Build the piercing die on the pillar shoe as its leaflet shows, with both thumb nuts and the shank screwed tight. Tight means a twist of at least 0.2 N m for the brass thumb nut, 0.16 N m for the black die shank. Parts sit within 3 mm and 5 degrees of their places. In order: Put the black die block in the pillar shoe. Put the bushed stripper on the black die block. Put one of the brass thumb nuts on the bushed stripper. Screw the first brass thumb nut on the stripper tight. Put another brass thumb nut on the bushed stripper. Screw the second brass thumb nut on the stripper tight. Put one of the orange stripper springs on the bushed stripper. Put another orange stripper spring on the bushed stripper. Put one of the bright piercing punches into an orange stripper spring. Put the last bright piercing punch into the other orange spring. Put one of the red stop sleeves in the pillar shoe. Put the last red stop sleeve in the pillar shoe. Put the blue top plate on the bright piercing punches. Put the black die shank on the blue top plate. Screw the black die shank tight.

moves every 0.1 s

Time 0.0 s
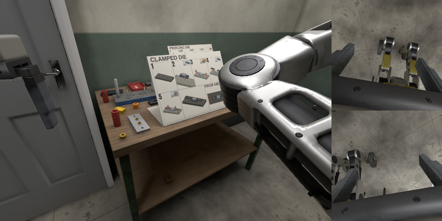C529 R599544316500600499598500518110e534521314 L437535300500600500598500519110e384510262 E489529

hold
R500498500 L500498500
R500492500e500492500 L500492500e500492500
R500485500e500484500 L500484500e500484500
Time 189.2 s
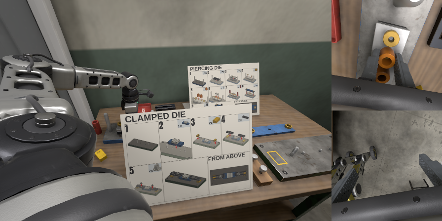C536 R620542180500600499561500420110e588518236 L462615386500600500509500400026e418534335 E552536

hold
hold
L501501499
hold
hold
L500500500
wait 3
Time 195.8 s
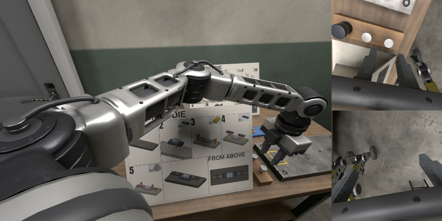C536 R620541180500600499561500420110e588518236 L584605327500600500519500402035e513538334 E552536

L505524497501500500500
L504526498
L502525500
L500519500
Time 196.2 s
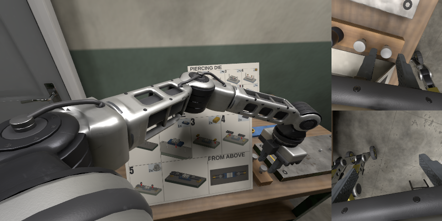C536 R620541180500600499561500420110e588518236 L586615326500600500519500402035e516544331 E552536

L500512501
hold
L500501500
hold
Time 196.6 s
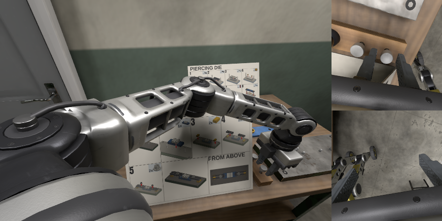C536 R620541180500600499561500420110e588518236 L586618326500600500519500402035e516546331 E552536

L500500500500500500465
hold
hold
hold
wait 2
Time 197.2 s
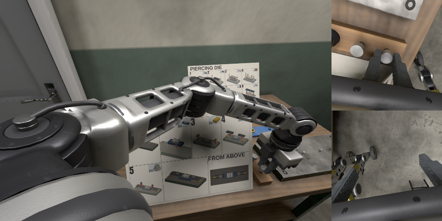C536 R620541180500600499561500420110e588518236 L586618326500600500519500402020e516546331 E552536

L499494500
L498487500e497489504
L500474501
L501464505
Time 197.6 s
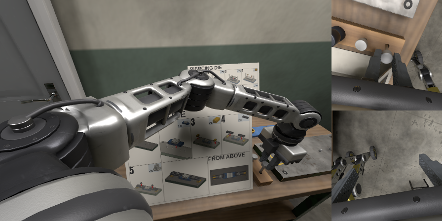C536 R620541180500600499561500420110e588518236 L585610327500600500519500402020e515542332 E552536

L502459517500503500500
L502460530500506500500
L503461538499508500500
L503461540500508500500
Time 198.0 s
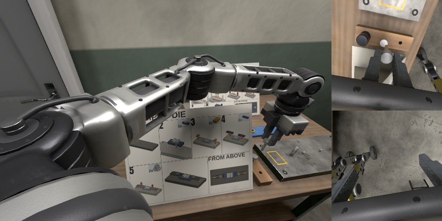C536 R620541180500600499561500420110e588518236 L587593340500600499510500400020e515535333 E552536

L501461540500508500500
L497462540501507500500
L487467541501506500500
L477473540501505500500
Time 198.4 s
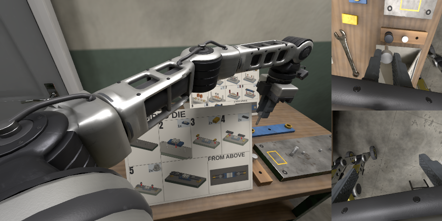C536 R620542180500600499561500420110e588518237 L583578357500600500500500400020e517528331 E552536

L467482536e474487520
L460489530500501501500
L453496524500500501500
L450501520500498500500
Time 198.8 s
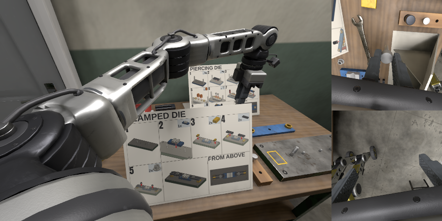C536 R620541180500600499561500420110e588518236 L565574370500600501499501400020e502525341 E552536

L447504518500497500500
L446505517499497500500
L447505515499497500500e447501512
L448504513499497501500
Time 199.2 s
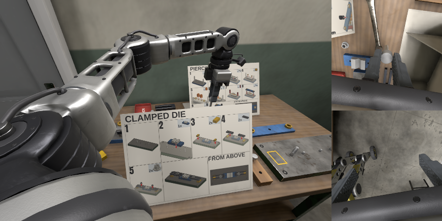C536 R620541180500600499561500420110e588518236 L543576377500600500503500400020e478526350 E552536

L448502513500497501500
L448501514500497500500
L448501516500497500500
L449503518
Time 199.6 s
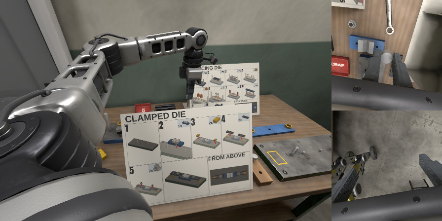C536 R620541180500600499561500420110e588518236 L520577384500600501507501400020e459528351 E552536

L449505519500498501500
L448506519500497501500
L446505516500497500500
L445504512500497500500
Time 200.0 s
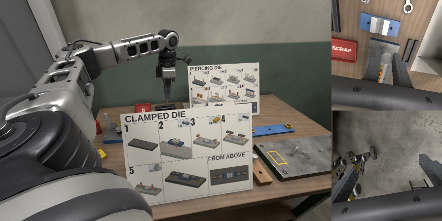C536 R620541180500600499561500420110e588518236 L498579391500600500511500401020e443531348 E552536

L444505509500498500500
L444506505500498500500
L444505499
L446503493
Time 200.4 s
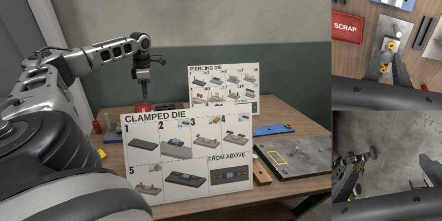C536 R620541180500600499561500420110e588518236 L474581392500600501514501401020e427534341 E552536

L453502486500501501500
L463501481499502501500
L476499484499502500500e481507482
L486498489e489507488
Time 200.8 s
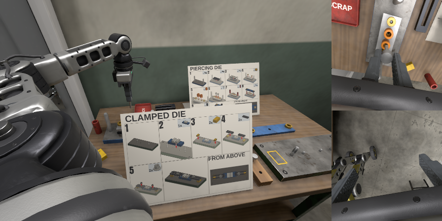C536 R620541180500600499561500420110e588518237 L459581386500600500511500401020e415536332 E552536

L494499495500501500500
hold
hold
hold
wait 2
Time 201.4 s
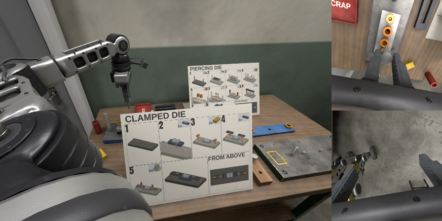C536 R620541180500600499561500420110e588518236 L459581385500600500511500401020e413537330 E552536

L503504501
L505510502
L508519503
L510526503499500500500
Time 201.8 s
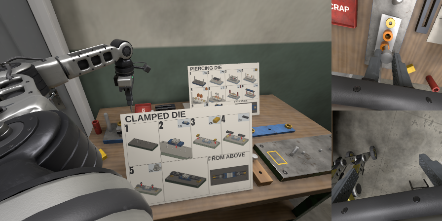C536 R620541180500600499561500420110e588518236 L461587386500600500510500401020e414537331 E552536

L507526501
L502523500
L500520499
L500519500
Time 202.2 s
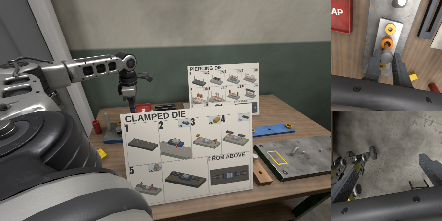C536 R620541180500600499561500420110e588518236 L462597386500600499510499401020e416537332 E552536

L501516500
L500512500
L500507500
hold
